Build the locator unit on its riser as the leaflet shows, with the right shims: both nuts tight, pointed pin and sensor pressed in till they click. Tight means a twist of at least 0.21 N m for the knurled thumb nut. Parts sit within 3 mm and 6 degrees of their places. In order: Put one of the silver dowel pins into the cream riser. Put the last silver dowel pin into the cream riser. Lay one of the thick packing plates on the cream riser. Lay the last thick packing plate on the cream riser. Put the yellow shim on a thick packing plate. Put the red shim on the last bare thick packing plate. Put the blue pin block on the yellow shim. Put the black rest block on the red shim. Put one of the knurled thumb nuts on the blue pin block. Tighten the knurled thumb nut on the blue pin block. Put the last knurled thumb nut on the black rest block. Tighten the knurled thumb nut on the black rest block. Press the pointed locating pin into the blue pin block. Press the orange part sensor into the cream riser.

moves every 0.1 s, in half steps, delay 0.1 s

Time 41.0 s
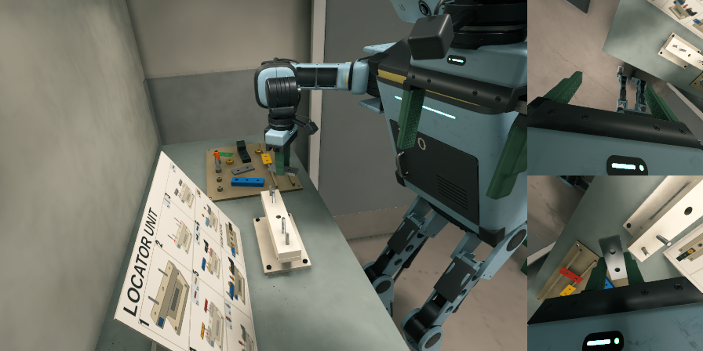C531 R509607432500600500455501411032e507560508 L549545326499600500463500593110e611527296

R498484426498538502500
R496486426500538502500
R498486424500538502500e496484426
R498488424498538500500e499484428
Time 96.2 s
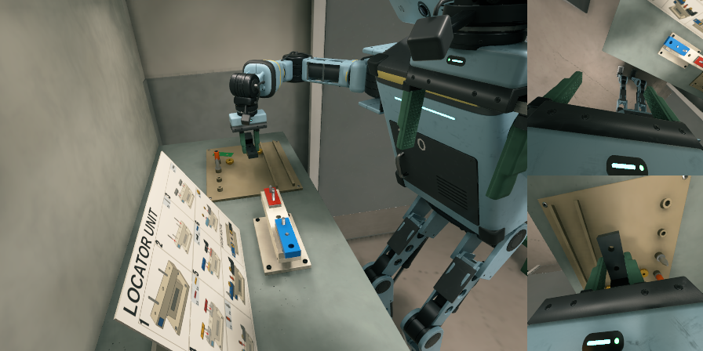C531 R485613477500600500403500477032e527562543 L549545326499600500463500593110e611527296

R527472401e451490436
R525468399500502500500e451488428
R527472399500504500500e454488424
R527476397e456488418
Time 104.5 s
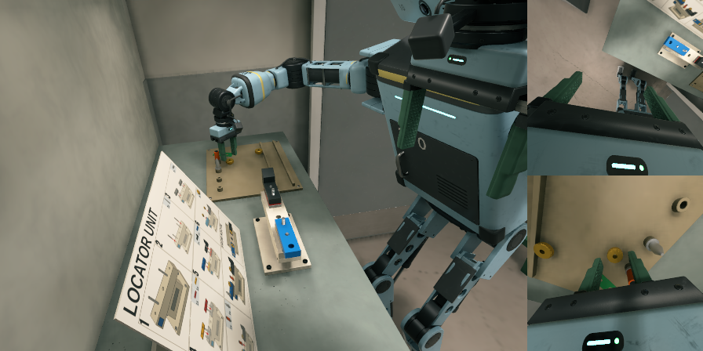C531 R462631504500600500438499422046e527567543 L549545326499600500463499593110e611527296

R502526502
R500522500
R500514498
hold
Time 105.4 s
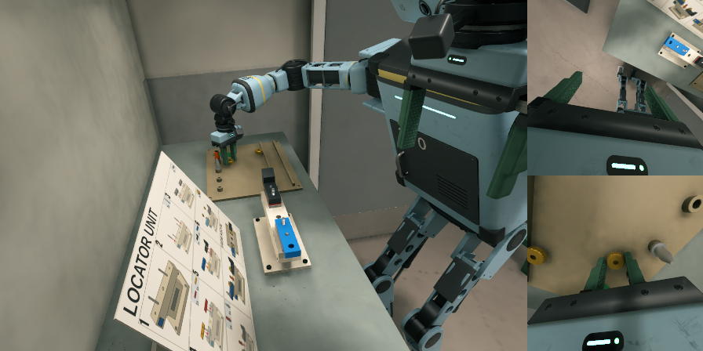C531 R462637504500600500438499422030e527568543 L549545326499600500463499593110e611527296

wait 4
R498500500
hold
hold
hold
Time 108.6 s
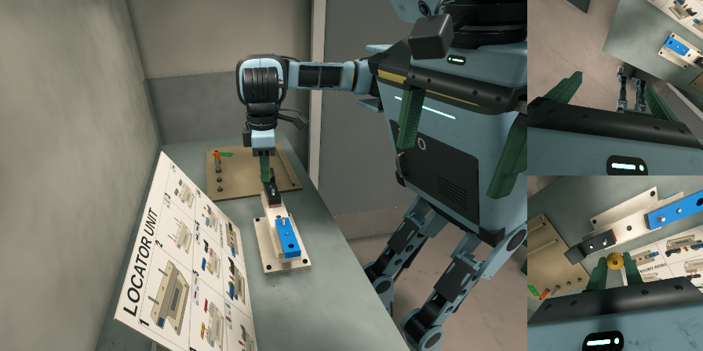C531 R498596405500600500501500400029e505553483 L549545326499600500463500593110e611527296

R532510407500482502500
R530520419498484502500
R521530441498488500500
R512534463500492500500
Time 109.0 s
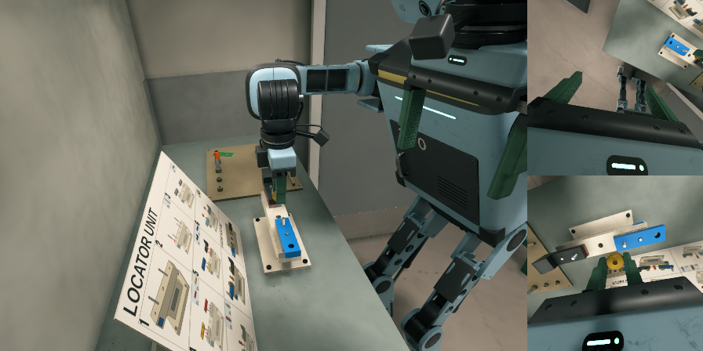C531 R506599386500600500514500401029e508553464 L549545326499600500463499593110e611527296

R505530482
R502522496
R500512502
hold
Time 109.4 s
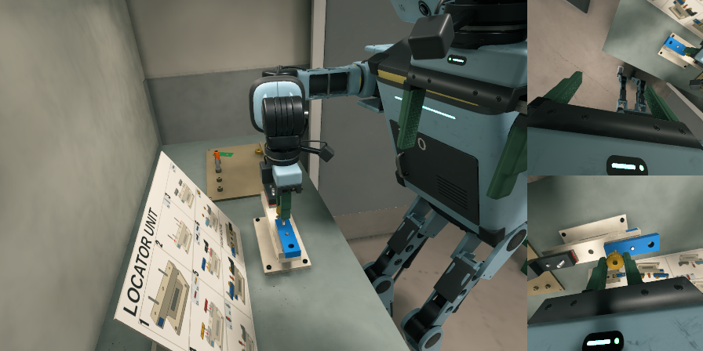C531 R507605383500600500516500401029e509557459 L549545326499600500463499593110e611527296

R500502500
hold
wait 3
R500502500
R500506498
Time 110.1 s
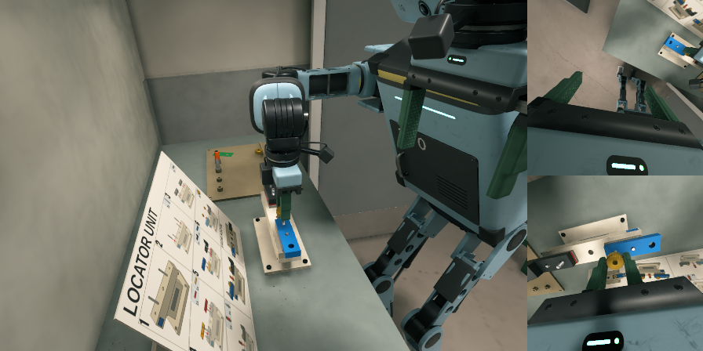C531 R507605383500600500516500401029e509557459 L549545326499600500463499593110e611527296

R500510498
R500510500
R502510500
R500508500
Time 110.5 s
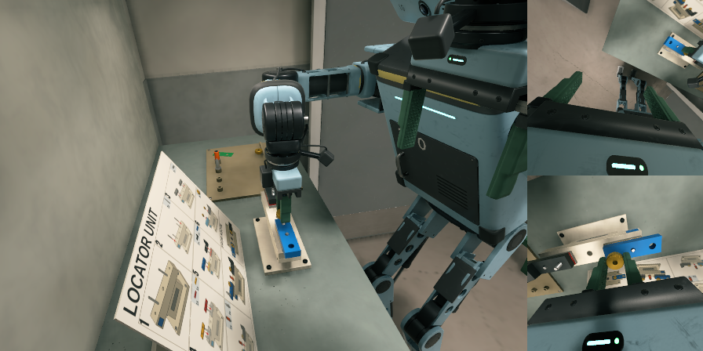C531 R507607383500600500516500401029e509558459 L549545326499600500463499593110e611527296

R500506500
hold
hold
hold
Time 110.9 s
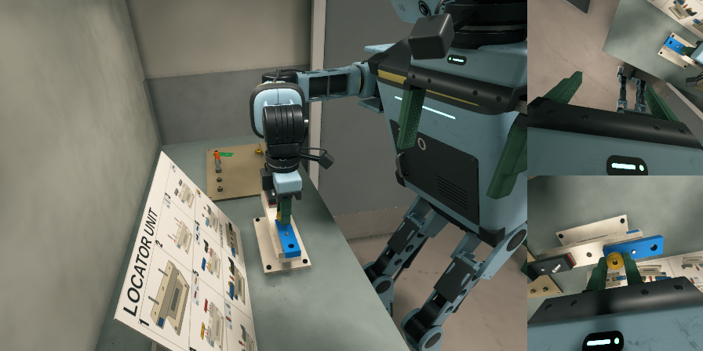C531 R507608383500600500516500401029e509559459 L549545326499600500463499593110e611527296

R500502500
R500508500
R500510500
R500508500
R500504500
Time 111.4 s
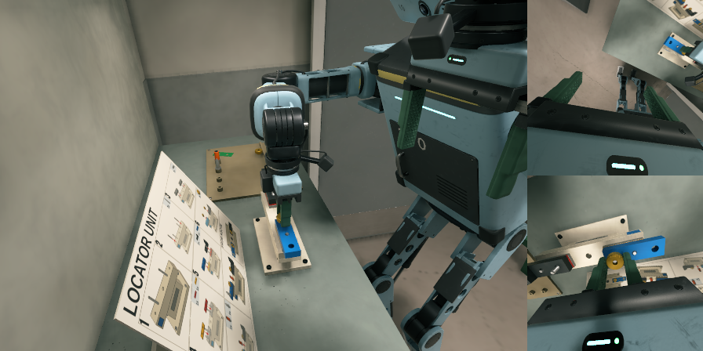C531 R507610383500600500516500401029e509559459 L549545326499600500463499593110e611527296

hold
hold
R500502498498546500500e500494502
R500502498498592502500
R500502498498610502500
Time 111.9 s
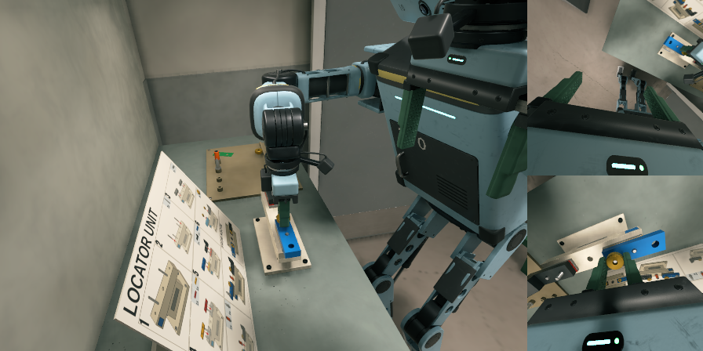C531 R507610383500600500493500400029e509559459 L549545326499600500463499593110e611527296

R500502498498610502500
R500502498498612502500
R500502498498612502500
R500502498498612502500
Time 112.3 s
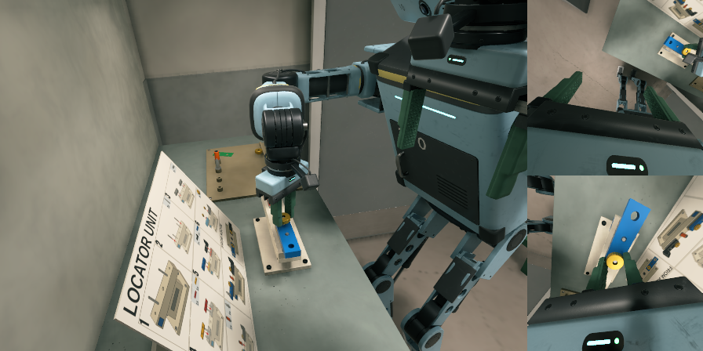C531 R507610383500600501422501437029e509559459 L549545326499600500463499593110e611527296

R500502498498610504500
R500502498498610504500
R500502500498612504500
R500502500498612504500
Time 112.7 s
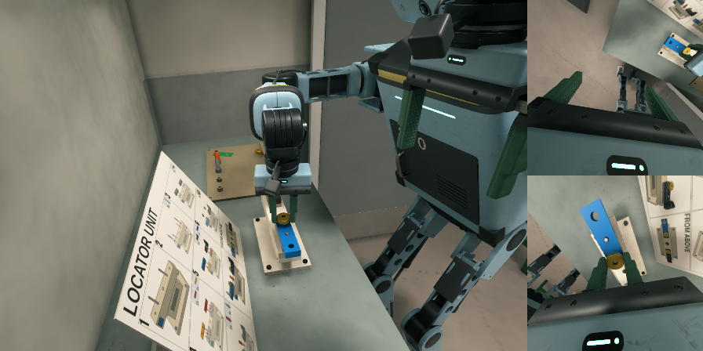C531 R507610383501600501401501513029e509559459 L549545326499600500463499593110e611527296

R500502500498612504500
R502502500498612502500
R502502498500612502500
R502502498500612502500
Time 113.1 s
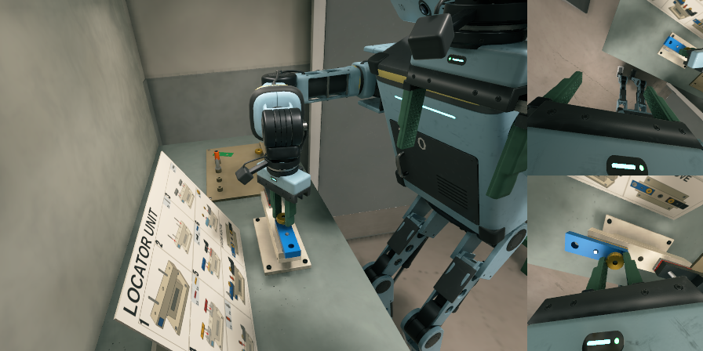C531 R507610383500600500443501582029e509560460 L549545326499600500463499593110e611527296

R502502498500612502500e500494500
R502502498500612502500
R502500498498610502500
R502500498498610502500
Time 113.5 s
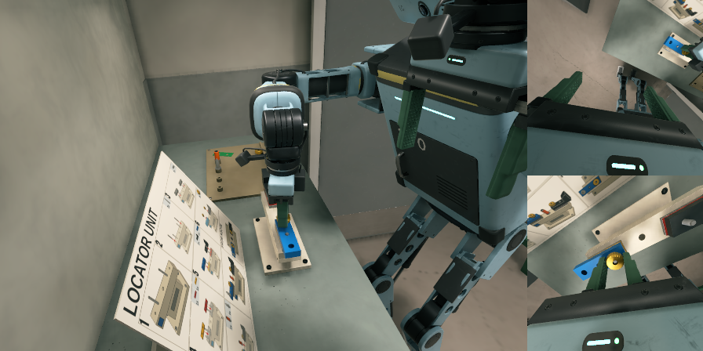C531 R507610383500600500522500597029e509559459 L549545326499600500463499593110e611527296

R502500498498612502500
R502500498498612502500
R502500498498604502500
R502500498498566500500
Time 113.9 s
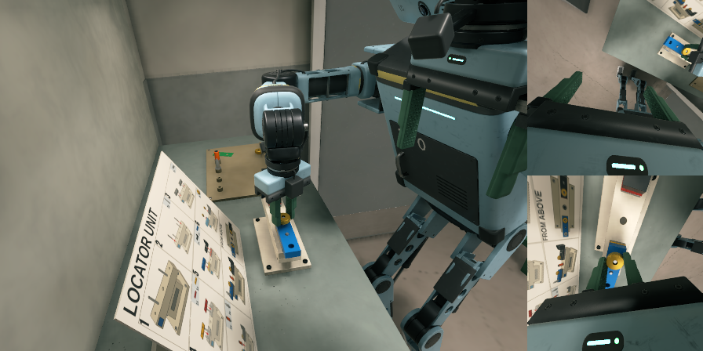C531 R507610383500600501586500551029e509559459 L549545326499600500463499593110e611527296

R502500498498524500500
hold
hold
R500500498498500500510
R500500498498500500507
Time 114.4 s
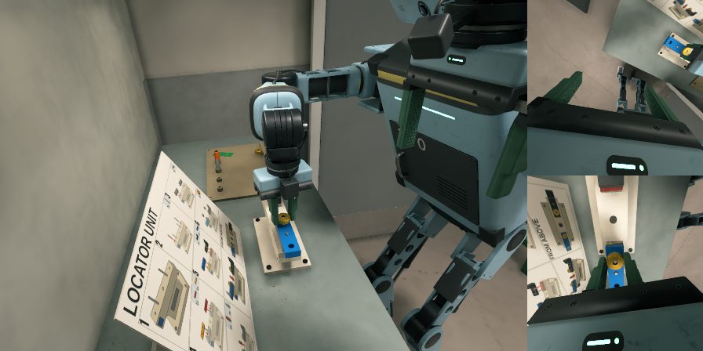C531 R507610383500600501595500533029e509559459 L549545326499600500463499593110e611527296

hold
R500500500
R500500500500472500500
R500498500500426500500
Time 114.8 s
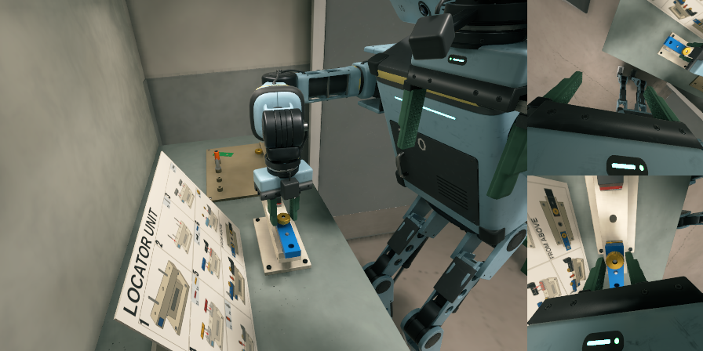C531 R507610383500600500595500532036e509559459 L549545326499600500463499593110e611527296

R500498500502394500500
R500498500502382500500
R500500500502380498500
R500500500502380498500
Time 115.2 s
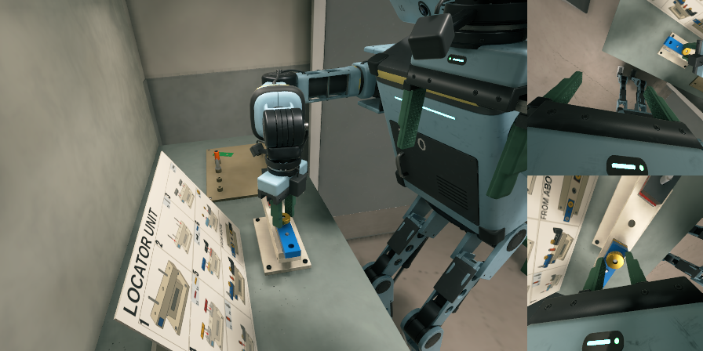C531 R507610383500600500553500585036e509559459 L549545326499600500463499593110e611527296

R500502500502380498500
R500500500500380498500
R500500500500380498500
R500500500500380498500
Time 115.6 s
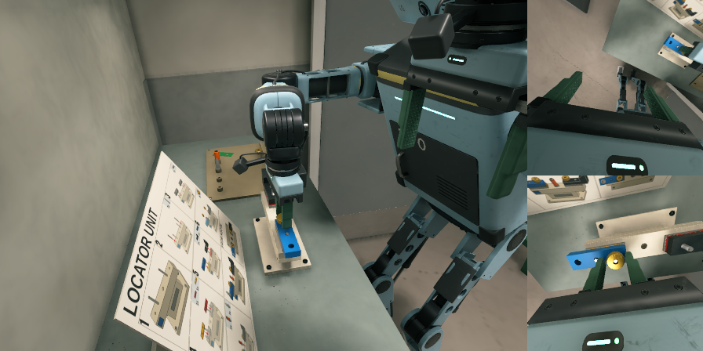C531 R507610383500600500467500595036e509559459 L549545326499600500463499593110e611527296

R500500500502380500500
R500500500502382500500
R500500500502380498500
R500500500502380498500
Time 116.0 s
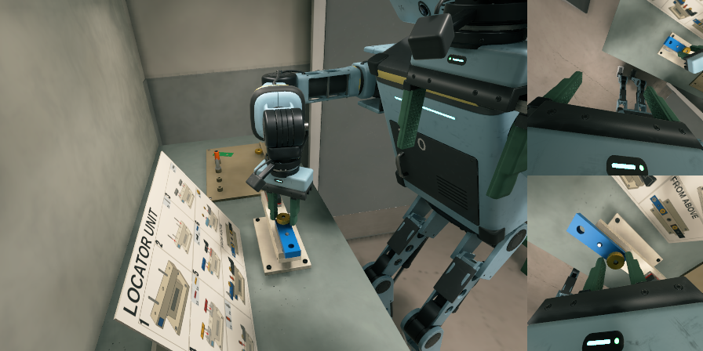C531 R507610383500600500406500535036e509559459 L549545326499600500463499593110e611527296

R500500500500380498500
R500500500500380498500
R500500500502382498500
R500500500502382498500
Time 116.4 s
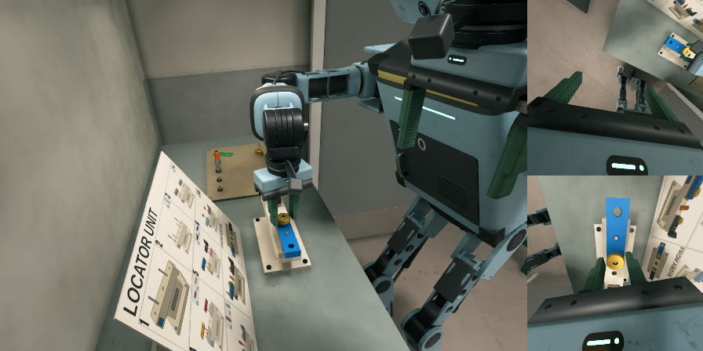C531 R507610383500600500414500449036e509560460 L549545326499600500463499593110e611527296

R500500500502380498500
R498500500500380498500
R500500500500380498500
R500500500502380500500
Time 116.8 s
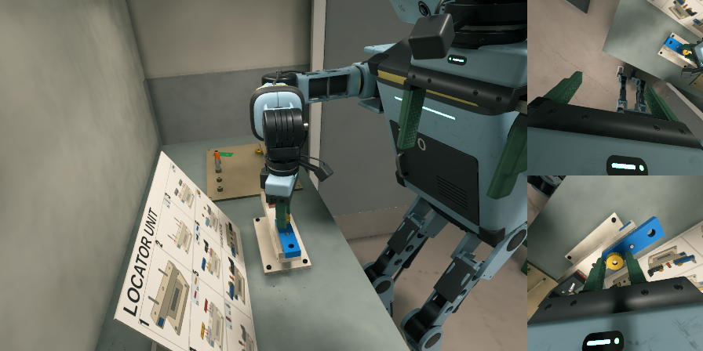C531 R507610383500600500485500401036e509560459 L549545326499600500463499593110e611527296

R500500500502380500500
R500500500502380498500
R500500500502380498500
R500500500502380498500
